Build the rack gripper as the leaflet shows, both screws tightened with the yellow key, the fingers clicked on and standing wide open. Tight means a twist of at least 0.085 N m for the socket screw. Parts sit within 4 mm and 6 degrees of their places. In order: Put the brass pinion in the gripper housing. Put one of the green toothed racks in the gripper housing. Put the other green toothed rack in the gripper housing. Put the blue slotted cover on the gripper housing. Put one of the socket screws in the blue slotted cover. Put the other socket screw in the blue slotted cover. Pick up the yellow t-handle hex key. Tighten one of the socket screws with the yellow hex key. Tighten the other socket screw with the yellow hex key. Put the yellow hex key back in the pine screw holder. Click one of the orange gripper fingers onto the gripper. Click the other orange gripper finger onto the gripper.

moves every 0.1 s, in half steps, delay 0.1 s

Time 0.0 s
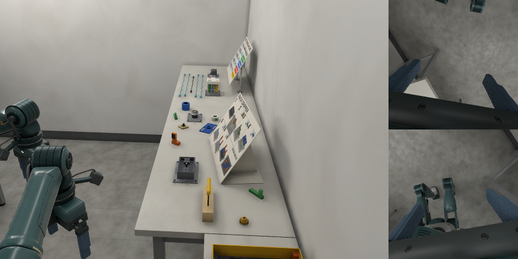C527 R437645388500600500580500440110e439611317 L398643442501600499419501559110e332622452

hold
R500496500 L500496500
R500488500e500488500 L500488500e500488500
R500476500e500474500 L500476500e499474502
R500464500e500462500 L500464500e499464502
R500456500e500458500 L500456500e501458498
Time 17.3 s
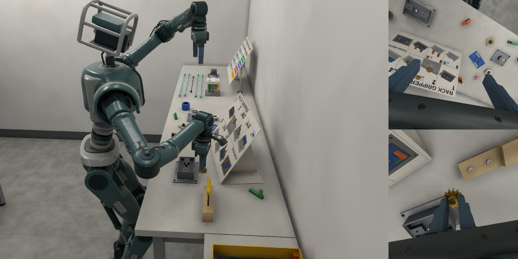C527 R514691539500600499481499402017e469651483 L511600622500600499481501598110e470580674

R439500592502460501500e549504536
R449508577502466501500e543506537
R465522551502478501500e525514528
R483530527502488501500
R494528510
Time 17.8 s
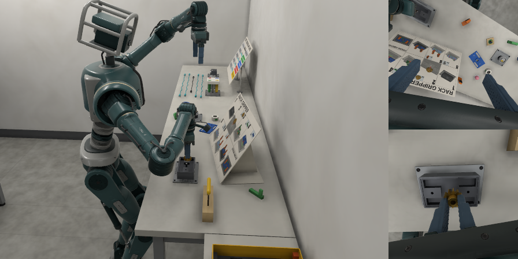C527 R500693561500600500515500401017e480654492 L511600622500600499481501598110e470580674

R499520502
R500510500
hold
hold
hold
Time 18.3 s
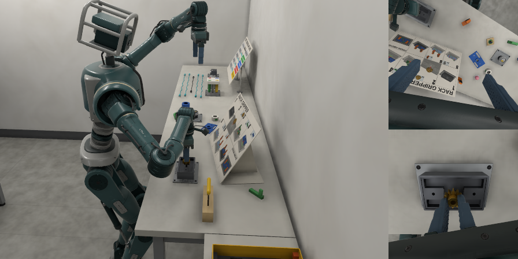C527 R499697563499600500517500401017e480656492 L511600622500600499481501598110e470580674

R501500498498500499500
hold
R501504498498500499500
R501506498
R500508500
R500508500
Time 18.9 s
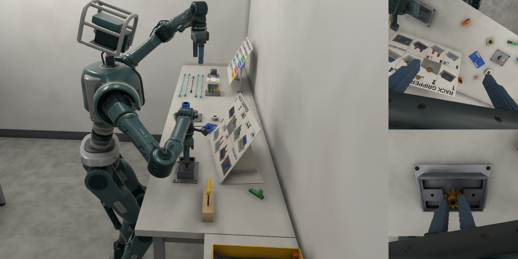C527 R499698562500600499517499401017e480656492 L511600622500600499481501598110e470580674

R500510500
R500510500
R500508500
R500508500
R500508500
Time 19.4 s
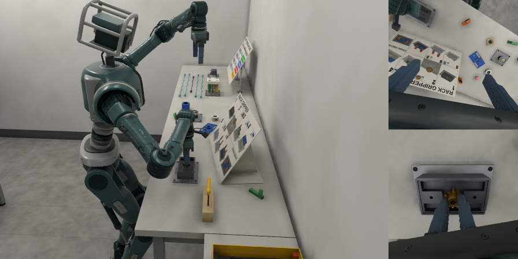C527 R499701562500600499517499401017e479657492 L511600622500600499481501598110e470580674

R500508500
R500508500
R500506500
R500504500
hold
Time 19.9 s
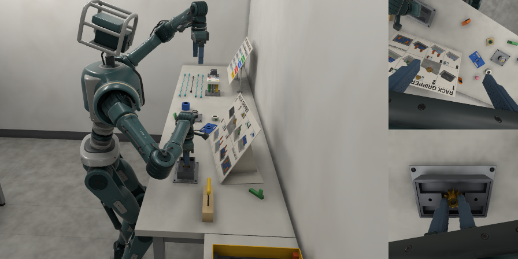C527 R499703562500600499517499401017e478658492 L511600622500600499481501598110e470580674

hold
R500500500500500500514
R500500500500500500513
hold
hold
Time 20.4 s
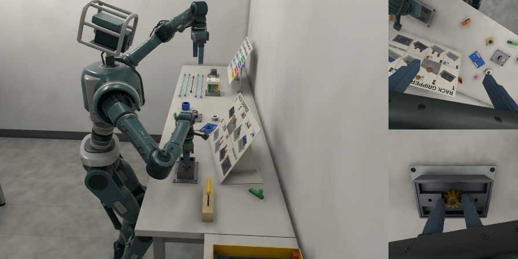C527 R499703562500600499517499401030e478658492 L511600622500600499481501598110e470580674

R500498500
R500486500
R502472497500506500500
R509466486500528500500
R516466475500552500504
R525474468500572500500
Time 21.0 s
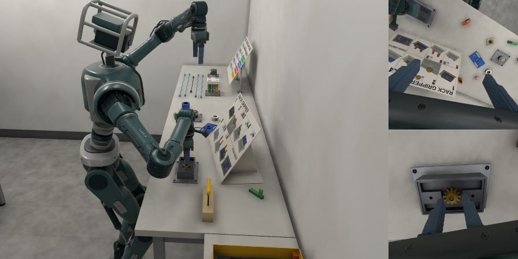C527 R500698561500600499508499400030e479656491 L511600622500600499481501598110e470580674

R531484463499584502500
R533492459499590502500
R532494457500592500500
R533496459501594498500
R532496461500594500500
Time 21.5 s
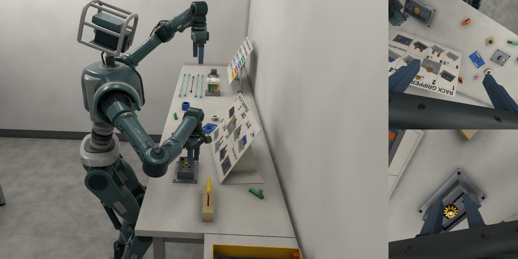C527 R507694551499600499435499424034e475652486 L511600622500600499481501598110e470580674

R534496462500592500500
R537496464500592500500
R539496465498594499500
R539494465498594499500
R539494465500592500500
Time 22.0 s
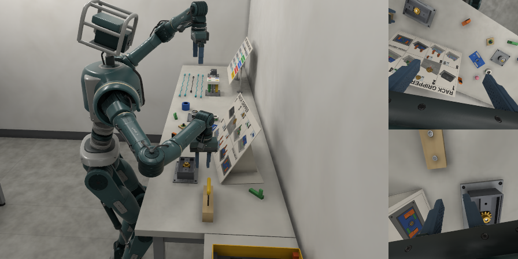C527 R517693542499600501400499503034e472650484 L511600622500600499481501598110e470580674

R537496464500592500500
R539498465498592499500
R539498468498594499500
R540496474499594497500
R541494476501592498500
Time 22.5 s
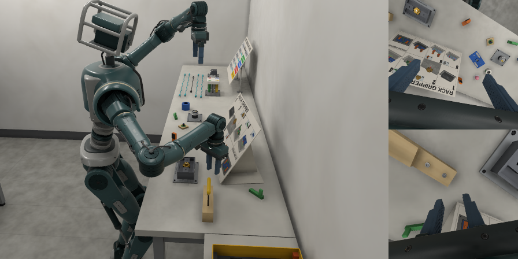C527 R528691533499600501440499580034e472650484 L511600622500600499481501598110e470580674

R541494476500592500500
R543496477498594499500
R544496478498594499500
R545496481500592500500
R546496484500592500500e525500521
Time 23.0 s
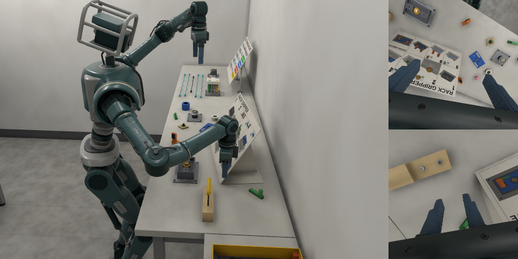C527 R541690526501600500524499597034e477652488 L511600622500600499481501598110e470580674

R548496488498594499500e528496523
R550496492498594499500e534496529
R551496494500592500500e534504536
R553498495500592500500
R553500495498594499500
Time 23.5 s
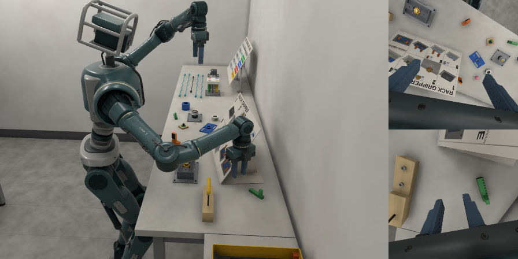C527 R555689522500600500590500543034e485652496 L511600622500600499481501598110e470580674

R552500497498594499500
R552504497500592500500
R553512498500592500500
R553522498498588499500
R544534497498574499500
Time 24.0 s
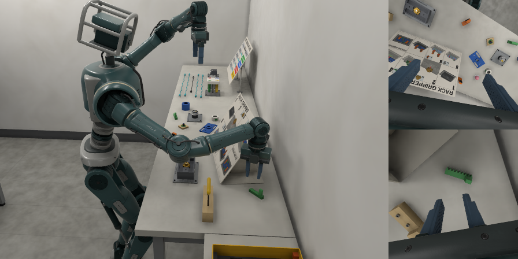C527 R569690520499600500590501457034e496651509 L511600622500600499481501598110e470580674

R533544497498558499500
R520542498499534497500
R510532499499514497500
R502518497
hold
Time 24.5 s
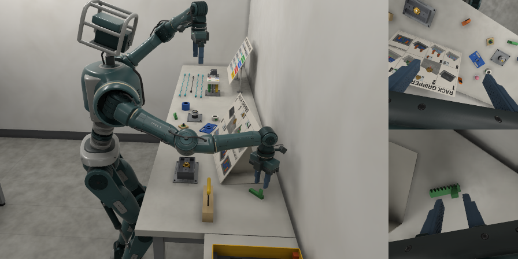C527 R576700519499600499562500422034e501650518 L511600622500600499481501598110e470580674

hold
hold
R502502501
R502512501
R501522498502498501500
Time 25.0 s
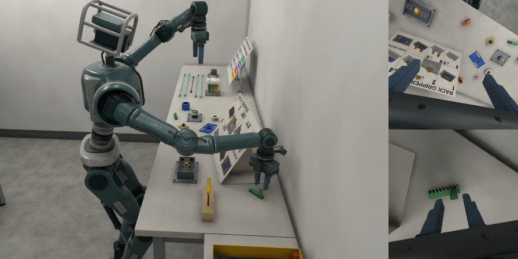C527 R576701519500600499562500422034e501650518 L511600622500600499481501598110e470580674

R499528497
R500528500
R500524500
R500518500500500500466
hold
